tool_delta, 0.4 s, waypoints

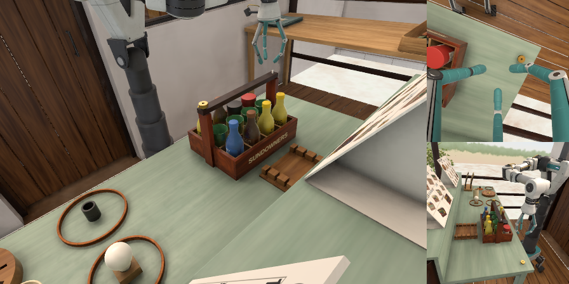R 180 358 994, 0 100 1, 85 0 53, 46, tips 0 -30 200, 26 15 200, -26 15 200. Base. Camera 566, -6 60 80, 100 9 0

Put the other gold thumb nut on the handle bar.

R533580569500499440500t500500500i500500500m500500500 B500500500
